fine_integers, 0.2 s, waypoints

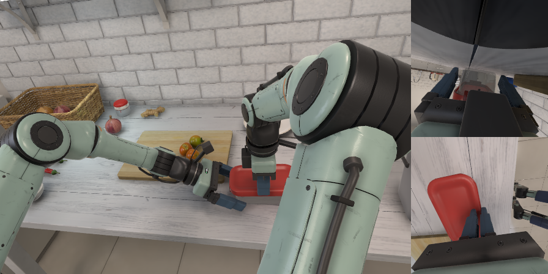R 411 -183 77, 1 0 -100, -100 -8 -1, 11. L 449 -120 21, 7 -86 -50, 100 8 0, 94. Camera -66 -202 594, 77 23 -59, 18 -97 -14
41103,-18322,7699,-23076,21254,-63,1080,44856,-12001,2074,15064,16385,-8665,9400

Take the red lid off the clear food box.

41098,-18300,7638,-23085,21249,-74,20,44875,-11996,2069,15059,16385,-8661,6665
